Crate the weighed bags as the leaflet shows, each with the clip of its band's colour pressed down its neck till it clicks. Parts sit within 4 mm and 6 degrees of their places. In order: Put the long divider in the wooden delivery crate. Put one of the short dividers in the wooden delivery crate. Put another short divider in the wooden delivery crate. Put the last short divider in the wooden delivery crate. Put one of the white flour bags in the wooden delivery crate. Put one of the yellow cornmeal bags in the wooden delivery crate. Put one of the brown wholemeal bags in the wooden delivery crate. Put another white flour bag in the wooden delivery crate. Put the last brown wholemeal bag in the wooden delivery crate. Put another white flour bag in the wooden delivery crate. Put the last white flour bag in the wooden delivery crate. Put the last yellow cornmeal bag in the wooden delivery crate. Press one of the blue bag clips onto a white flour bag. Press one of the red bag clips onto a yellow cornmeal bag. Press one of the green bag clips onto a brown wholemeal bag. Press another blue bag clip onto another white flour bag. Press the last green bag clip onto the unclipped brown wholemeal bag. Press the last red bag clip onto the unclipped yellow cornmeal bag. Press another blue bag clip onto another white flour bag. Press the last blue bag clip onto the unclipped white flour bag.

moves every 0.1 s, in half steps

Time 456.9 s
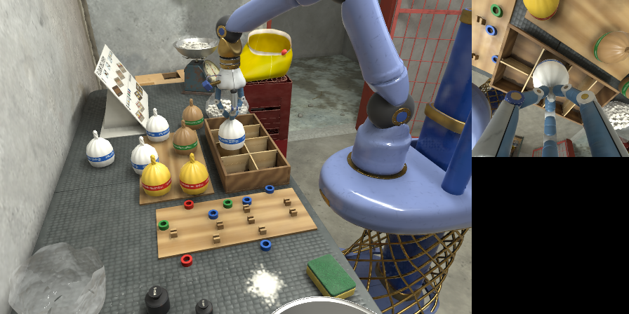C532 R498611486502600498478503597008t500489646i511507647m489506646e560516449

hold
hold
hold
hold
hold
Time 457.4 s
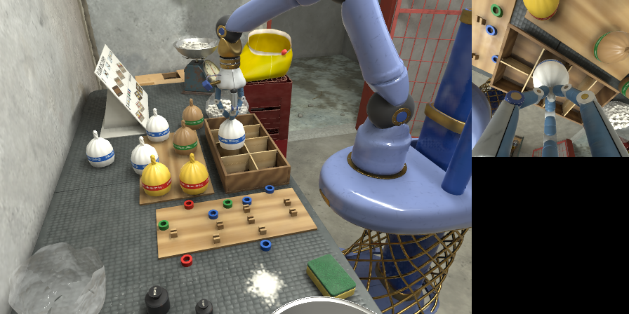C532 R498611486502600498478503597008t500489646i511507647m489506646e560516449

hold
R500504500
R499514498
R499524498
R500534500
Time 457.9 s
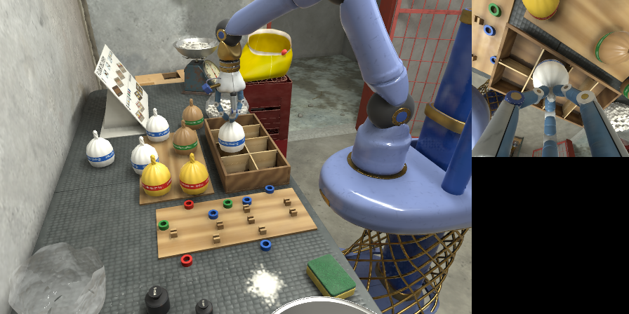C532 R498614486502600498478503597008t500489646i511507647m489506646e558516449

R501544502
R501548502
R501544502
R501536502
R502526499i488492493m512496494
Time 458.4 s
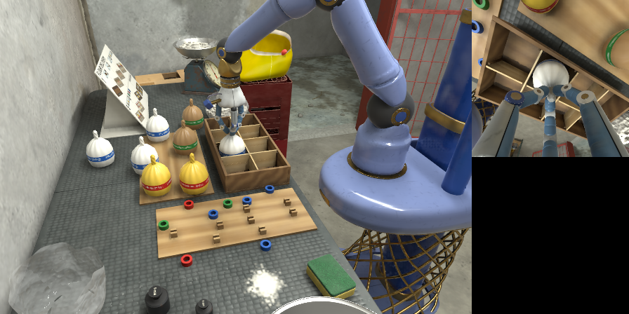C532 R498626486503600498478503597008t500489646i511507647m489506646e553520449

R500516500
R500508500
R500504500
hold
hold
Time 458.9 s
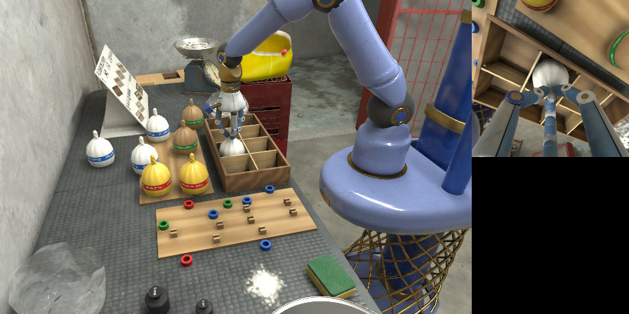C532 R498628486502600498478503597008t500489646i512506647m489506646e552520450

hold
hold
hold
hold
hold
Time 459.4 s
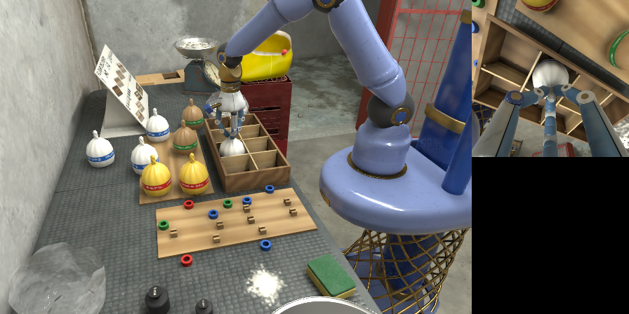C532 R498628486502600498478503597008t500489646i512506647m489506646e552520450

hold
R500504500t500507496i490494494m509496495
Rt500503499i496498498m504498498
Rt500499500i501500500m499500500
Rt500499500i501501500m499501500
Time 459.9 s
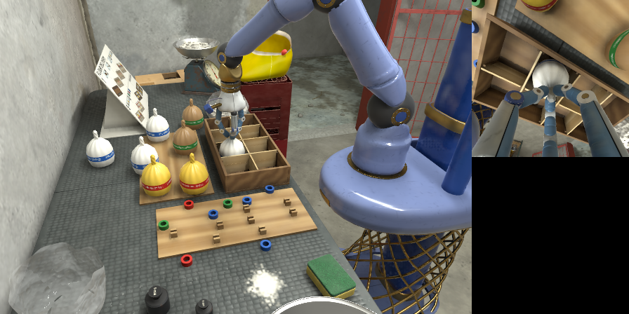C532 R498629486502600498478503597010t500488647i512507647m489506646e552520450

Rt500498500i502501500m499501500
Rt500498500i502501500m499502500
Rt500494500i504503500m496503500
Rt500489500i507504500m491506500
Rt500491500
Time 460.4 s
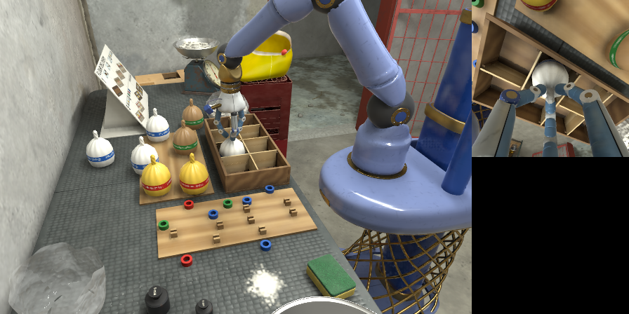C532 R498629486502600498478503597021t500482647i516509647m484509646e552521450

Rt500495500m495502500
Rm499500500
hold
hold
hold
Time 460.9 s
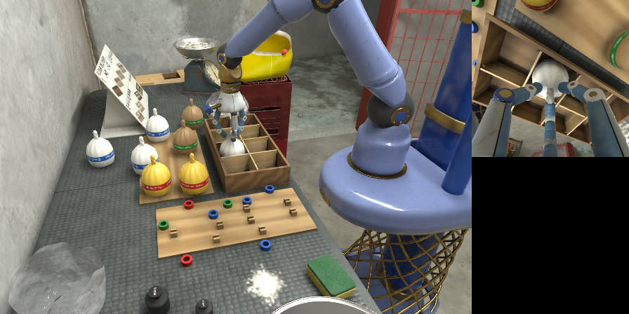C532 R498629486502600498478503597031t500477647i520511647m480512646e552521450

R500498500
R500494500
R500490500
R500474500
R499458498
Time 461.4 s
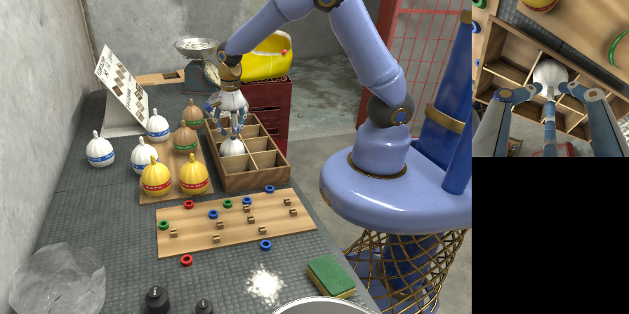C532 R498626486502600498478503597031t500477647i520511647m480512646e553520449

R490454488500498500500
R476458471500494500500
R457462450500488500500
R441464430500484500500
R432474419500484500500
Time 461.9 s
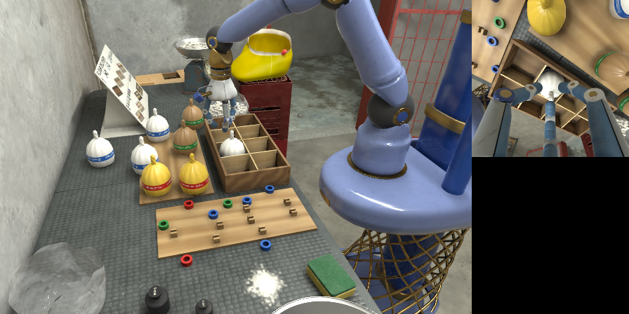C532 R490615476502600498471502596031t500477647i520511647m480512646e555519446

R428484412500482500500
R429494413498480501500
R432500419498482501500
R446512436498486501500
R461522454498490501500
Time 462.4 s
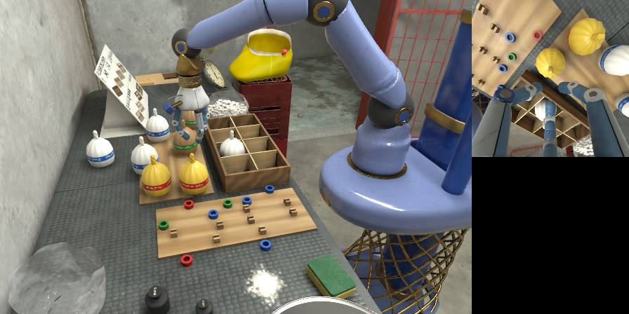C532 R472614455503600498456503590031t500477647i521511647m480512646e546526439

R479530476
R492534491
R502524499
hold
R501500502
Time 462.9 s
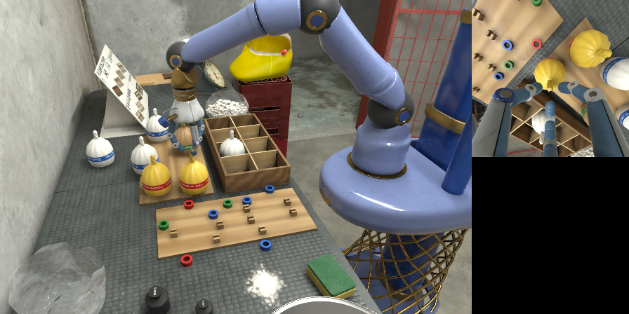C532 R470620452502600498454503589031t500477647i521511647m480512646e543529438

hold
hold
hold
hold
hold
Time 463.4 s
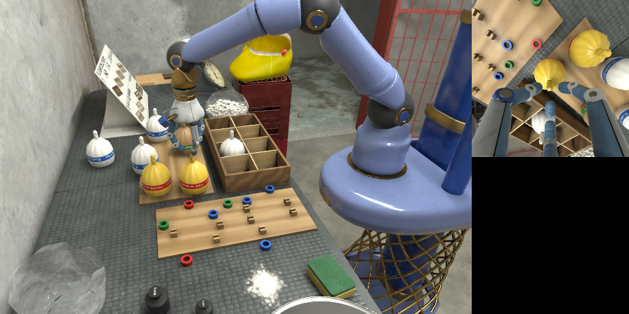C532 R470620452502600498454503589031t500477647i521511647m480512646e543529438

hold
hold
hold
hold
R503520500502498499500t500503500i497499500m502499500
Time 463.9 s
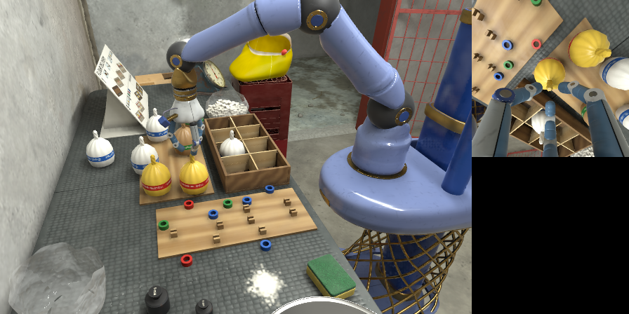C532 R470620452502600498454503589031t500477647i521511647m480512646e543529438

R504538502t500505500i495498500m504498500
R503540500t500505500
R503530500t500505500i495497500m504498500
R502516499t500505500i495497500m504498500
R500506500t500505500i495497500m504498500
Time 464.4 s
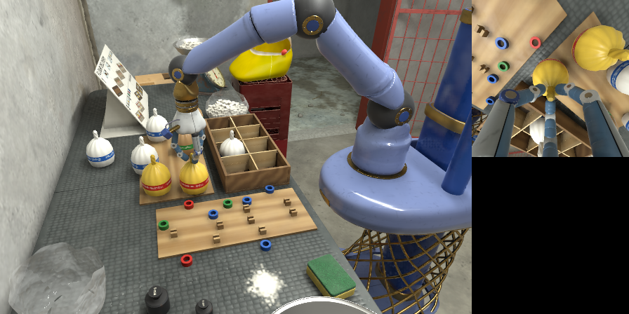C532 R470628452503600499453503588018t500484647i515509647m484509646e540531437

Rt500505500i495497500m504498500
Rt500505500i495497500m504498500
Rt500500499i499499499m504498500
Rt500500499m504497500
Rt500504498i495497497m502498498
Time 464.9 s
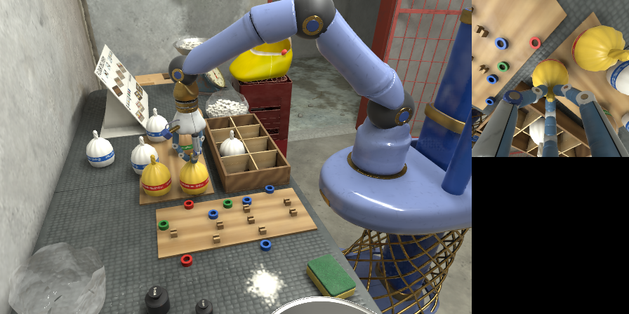C532 R470629452503600499453503588011t500486647i512507647m489507647e540531437

R500498500t500509497i490494495m506496496
R500488500t500510496i488493494m507496495
R500476503i489493495
R502464509t500509496i489492494m509495495
R503456519t500508497i491493495m508496496
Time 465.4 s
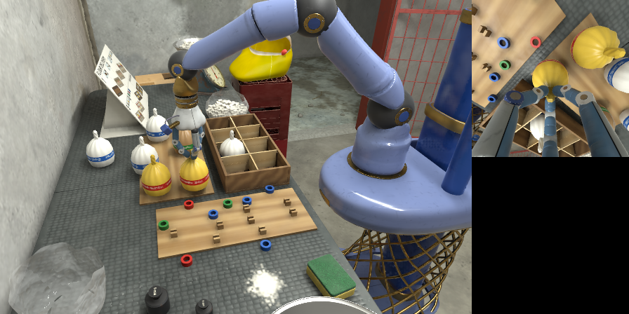C532 R471625453503600499453503588009t500488647i510507647m489506646e542530438

R506450542t500509496i489492494m510495495
R511450566t500510495i488491493m511494494
R517452585t500511495i487490492m512494493
R519458594
R518464600
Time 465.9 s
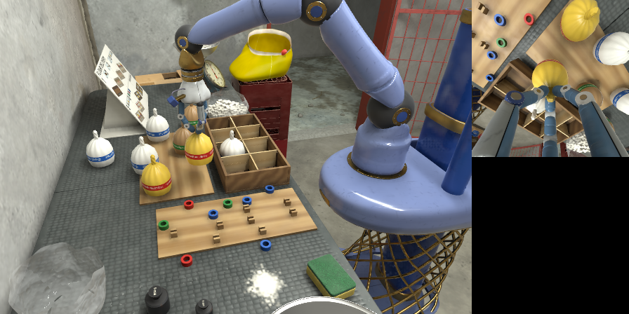C532 R474612470503600498453503588008t500489647i510507647m489506646e545526446

R520468601m512494493
R522470604e498502535
R524474606
R524480603
R524482603
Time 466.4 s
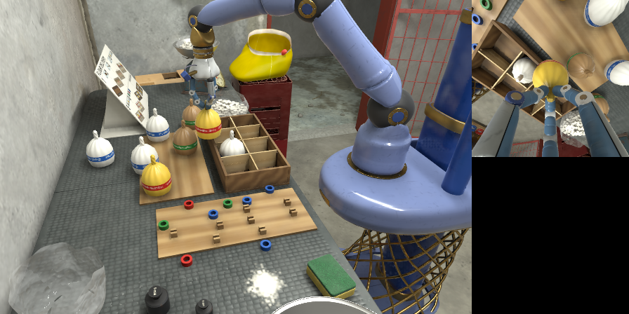C532 R480606498503600498453503588008t500489647i510507647m489506646e545527457

R522484604
R521490603
R520498601
R517504598
R516516581
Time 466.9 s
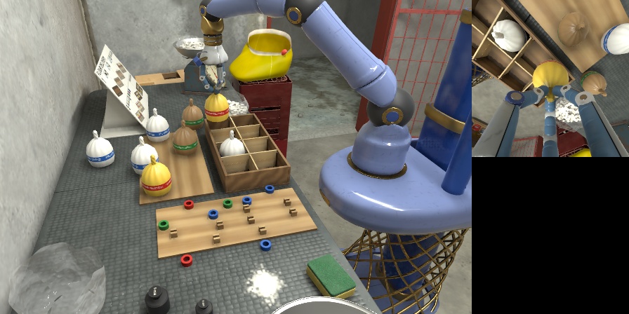C532 R485604525503600498453503588008t500489647i510507647m489506646e542533472

R513524559
R509528532
R505528512
R501516502
hold
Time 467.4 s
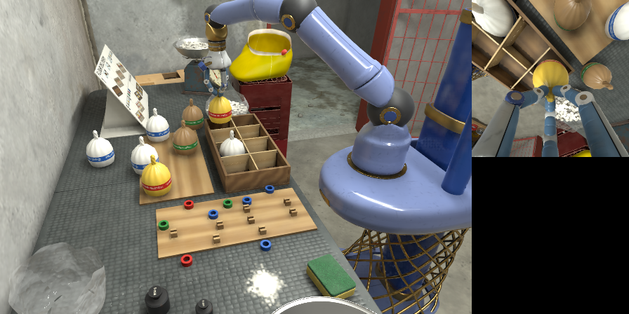C532 R487611533503600498453503588008t500489647i510507647m489506646e541537477

hold
Rt500511494i488489492m512495493
hold
hold
hold
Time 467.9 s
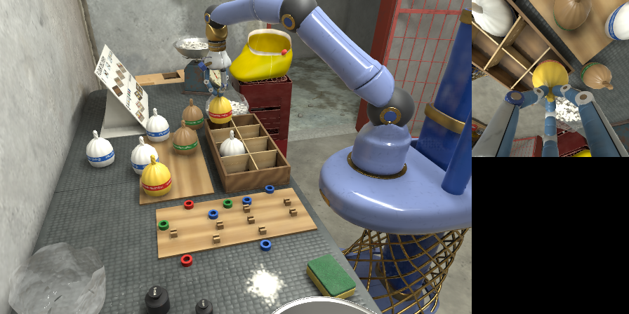C532 R487611533503600499453503588008t500489647i510506647m489507646e541536477

hold
hold
R500504497
R499514493
R499526493
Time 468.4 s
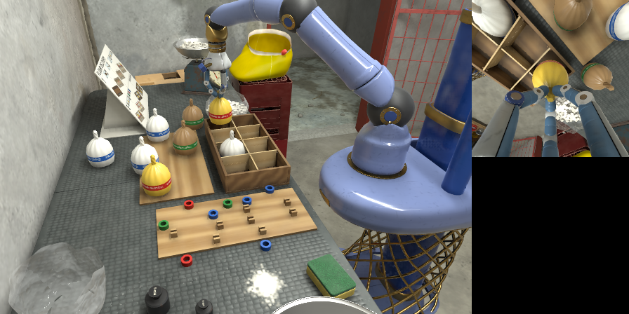C532 R487612533503600499453503588008t500489647i510506647m489507646e540536477

R499534496
R500544500
R502552499
R502548499
R500538500
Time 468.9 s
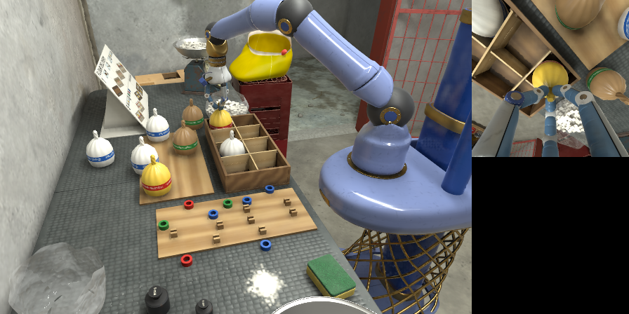C532 R487624532503600498453503588008t500489647i510506647m489507646e538539477

R500526503
R500516503
R500508500
R500506500
hold
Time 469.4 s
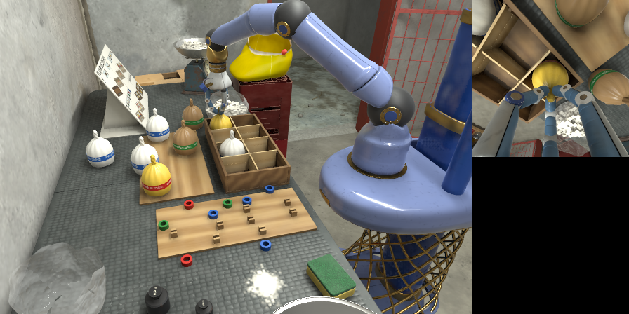C532 R487628533503600499453502588008t500489647i510506647m489507646e537541478

hold
hold
hold
hold
hold
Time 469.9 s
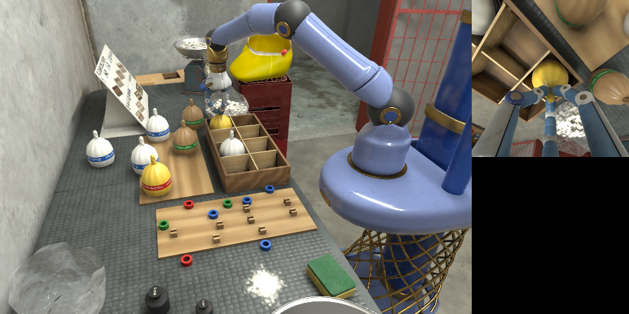C532 R487629533503600499453502588008t500489647i510506647m489507646e537541478

hold
hold
hold
hold
hold
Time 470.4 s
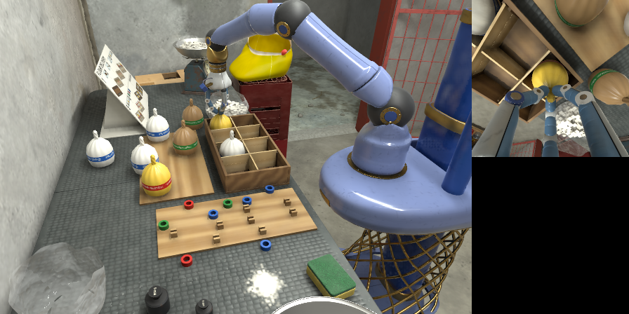C532 R487629533503600499453502588008t500489647i510506647m489507646e537541478

hold
Rt500505497i493495496m506497497
Rt500501500i499500500m501500500
Rt500499500i501500500m499501500
Rt500499500i502501500m499501500
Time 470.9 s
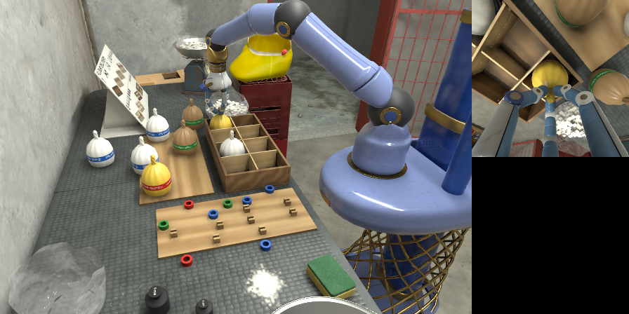C532 R487629533503600499453502588010t500488647i511507648m488507646e537541478

Rt500498500i502501500m499501500
Rt500497500i503501500m498501500
Rt500490500i508504500m492504500
Ri508504499m489506499
Rm491505500
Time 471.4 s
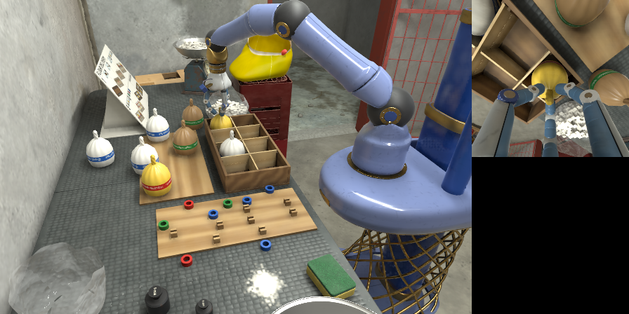C532 R487629533503600499453503588026t500479647i517510647m481511646e537541478

Rm497502501
Rm502499501
hold
hold
R502500499
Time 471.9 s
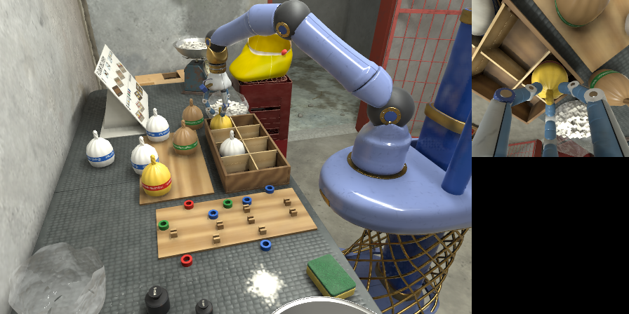C532 R487629533503600499453503588031t500477647i520512646m479512647e537541478

R502496499
R500492497
R499482498
R500466500
R496456495
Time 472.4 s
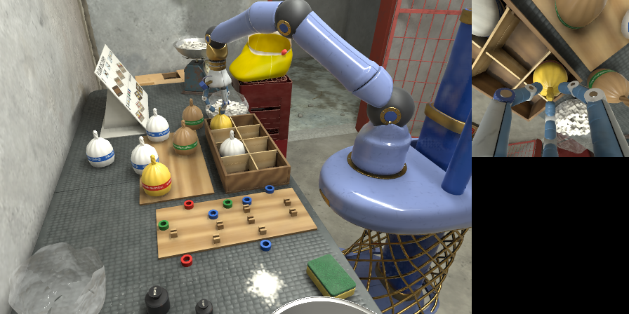C532 R487625532503600499453503588031t500477647i520512646m480512647e538539477

R486458486
R466462472
R445466457
R430472444
R420478436
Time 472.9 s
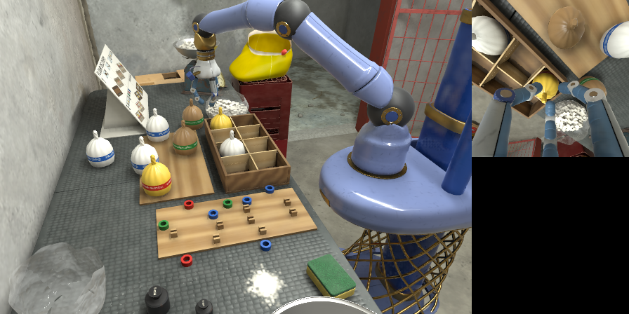C532 R476615523503600499453502588031t500477647i520512646m480512647e536541474

R419486435
R422494435
R434506443
R455516459
R475526477
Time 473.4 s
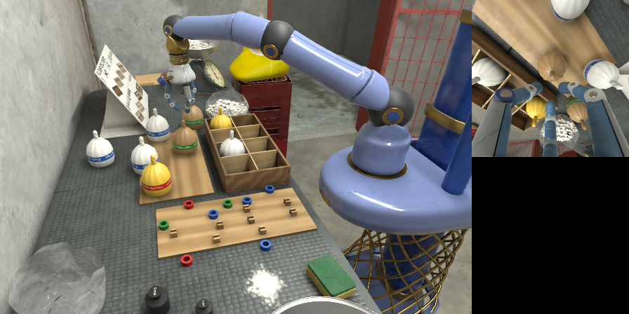C532 R458615508503600499453503588031t500477647i520512646m480512647e527553472

R488532489
R496528495
R500514500
hold
hold
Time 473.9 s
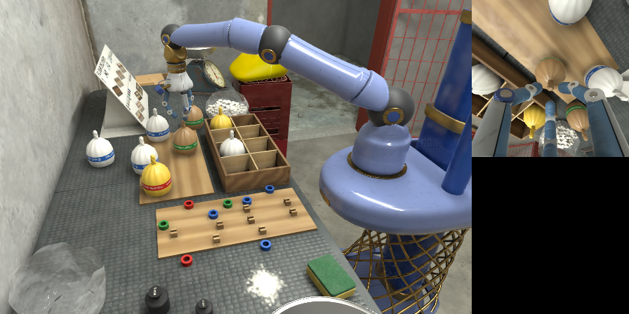C532 R457620507503600499453503588031t500477647i520512646m480512647e526555471

hold
hold
hold
hold
hold
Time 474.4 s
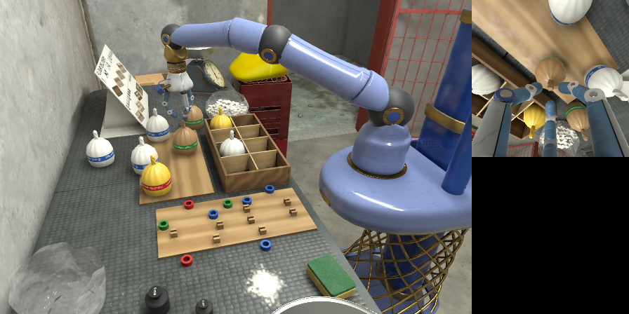C532 R457620507503600499453503588031t500477647i520512646m480512647e526555471

hold
hold
R503522500t500504500i498499500m503498500
R504544499t500506500i496498500m505497500
R503544500t500506500
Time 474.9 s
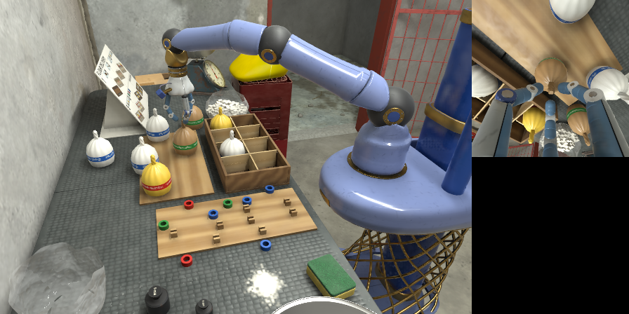C532 R457625507503600498453503588026t500480647i519511646m482511647e526555470

R501530502t500506500i496498500m505497500
R501516502t500506500i496498500m505497500
Rt500506500i496498500m505497500
Rt500506500i496497500m505497500
Rt500506500i496497500m505497500
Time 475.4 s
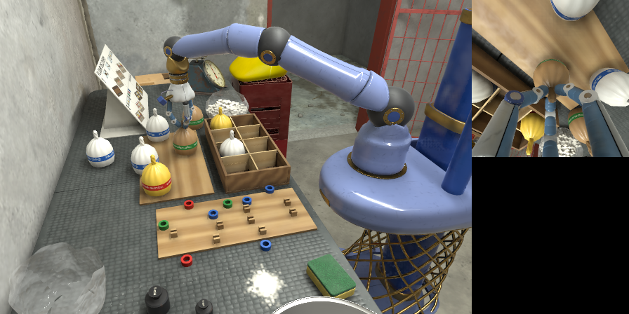C532 R457629507503600499453503588012t500488647i514508647m488507647e526555470

Rt500502499i499499499m501499499
Rt500505497i494497497m506496496
Rt500508495i490494494m510494493
R500498500t500511494i487492493m513492492
R500488500
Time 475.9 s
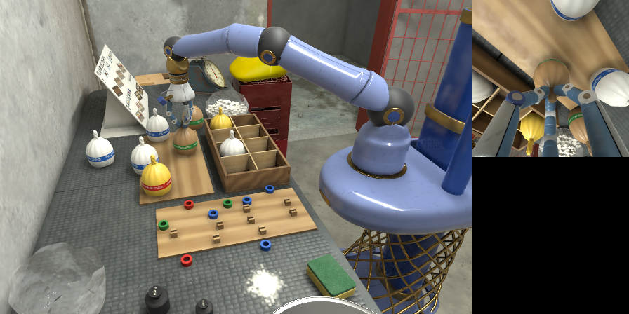C532 R457629507503600499453503588008t500490647i513507646m490506646e526555470

R500474500i488493493m512493493
R503460497
R509446489
R525436474
R542432460e537422451
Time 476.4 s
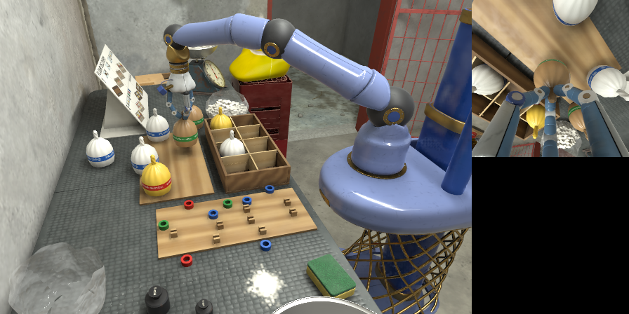C532 R460618505503600499453502588008t500490647i513507646m490506646e529548467

R557432447500500500500e551410439
R566436439
R571440435
R572446434
R575456431
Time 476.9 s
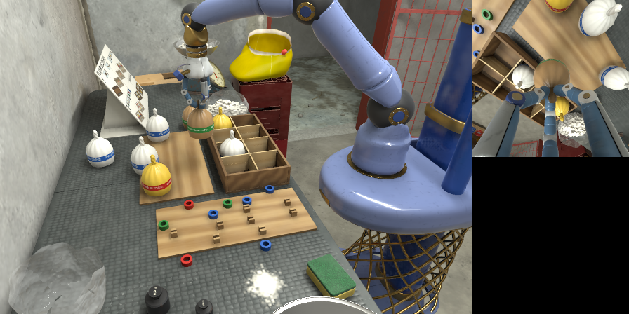C532 R476603489501600499453502588008t500490646i513507646m490506646e546525453

R578466429
R582476426
R579488426499500498500
R574506430
R565524440
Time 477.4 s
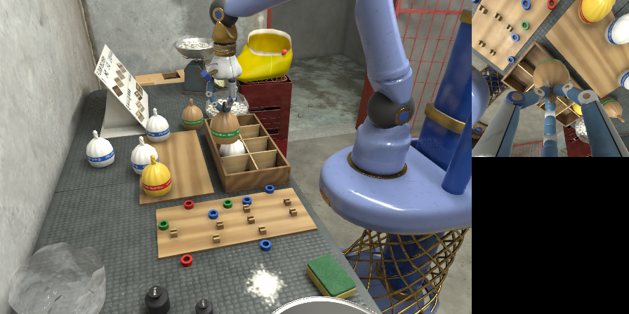C532 R497599470501600499453502588008t500490646i513507646m490506646e569511446

R546544456
R528554471
R512550487
R505536496
R501518502
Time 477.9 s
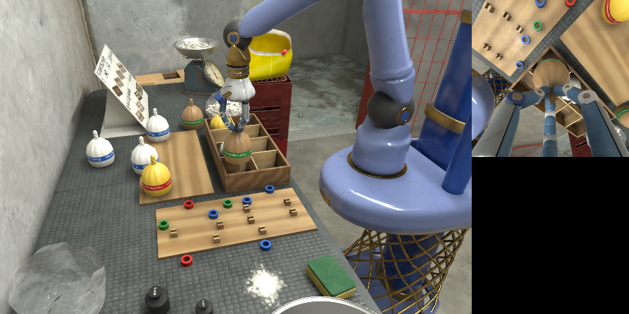C532 R504611463502600498453502588008t500490646i513507646m490506646e571510445

Rt500509495i487493493m513494493
hold
hold
hold
hold
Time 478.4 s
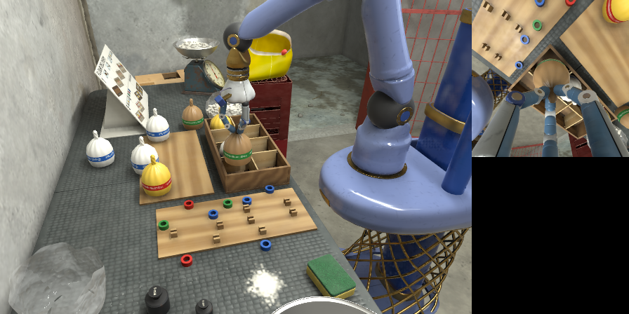C532 R504612463502600498453503588008t500490646i513507646m490506646e571511445

hold
hold
hold
hold
hold
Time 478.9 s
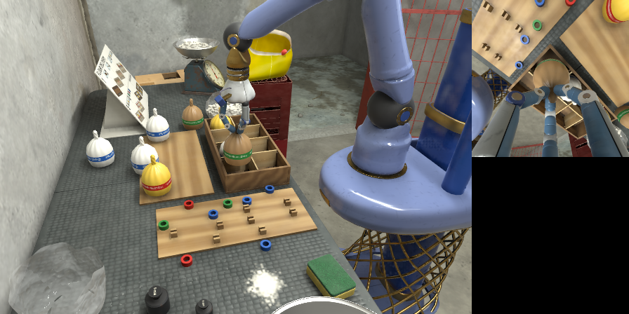C532 R504612463502600498453503588008t500490646i513507646m490506646e571511445

R504506499
R509514498
R507524496
R502532499
R500544500
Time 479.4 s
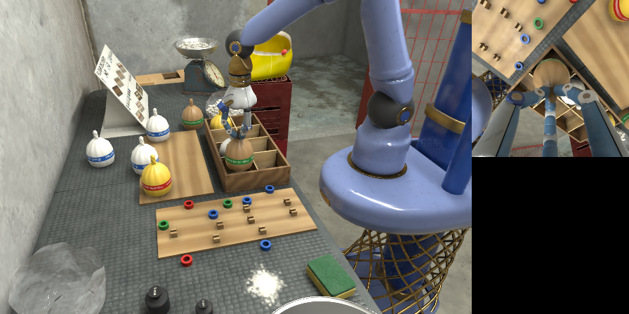C532 R505617463502600498453503588008t500490646i513507646m490506646e569511444

R500548500
R503544500
R501534502
R501524502
R502516499
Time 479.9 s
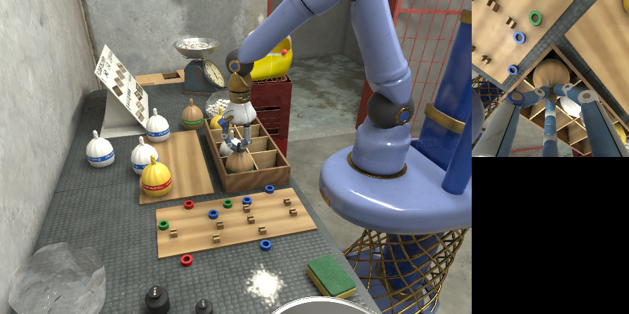C532 R505628463502600498453503588008t500490646i513507646m490506646e563514443

R502510499
R500504500
hold
hold
R500500500i486494492m513495493
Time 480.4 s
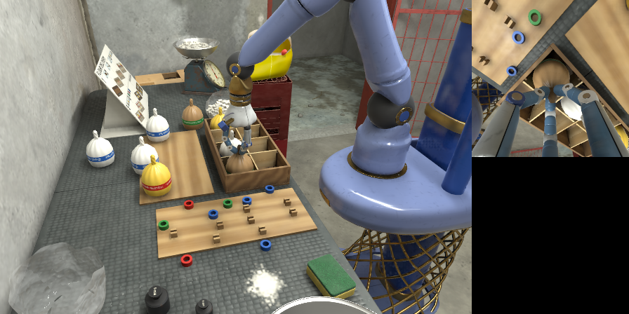C532 R505629463502600498453503588008t500490646i513507646m490506646e563514443

hold
hold
hold
hold
hold
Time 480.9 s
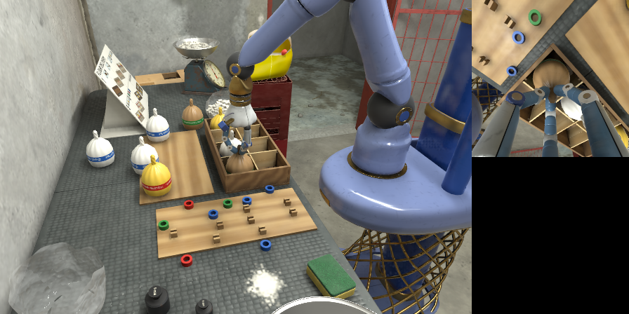C532 R505629463502600498453503588008t500491646i513508646m490506646e563514443

hold
Rt500507497i488495494m511495494
Rt500503499i495498498m505498498
R500502500t500499500i501500500m499500500
Ri501501500m499501500
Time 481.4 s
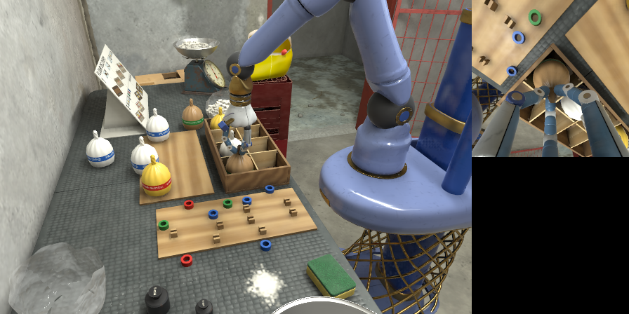C532 R505629463502600498453503588010t500490647i514508647m490506647e562514443

Rt500498500i501501500m498501500
Ri502501500m498502500
Rt500495500i504502500m496503500
Rt500488500i509505500m492505500
Rt500487500m491505500
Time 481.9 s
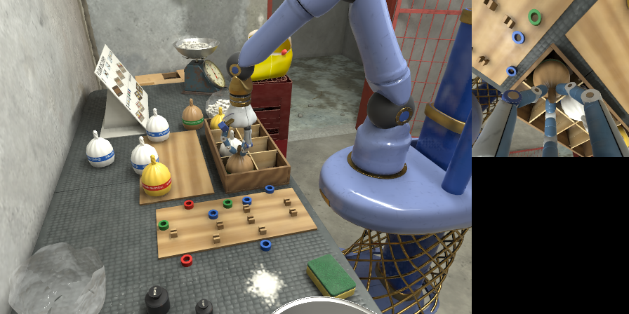C532 R505629463502600498453503588020t500484647i518510646m485509647e562514443

Rt500491500i505503500
Ri501501500
Rm498501500
hold
R500498500
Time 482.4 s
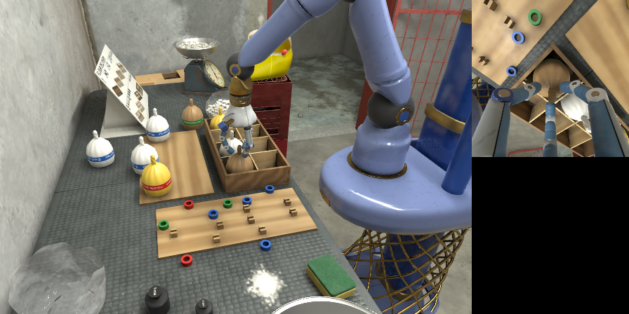C532 R505629463502600498453503588035t500475647i522513647m478513647e562514443

hold
R500494500
R500490500
R500476500
R498460501
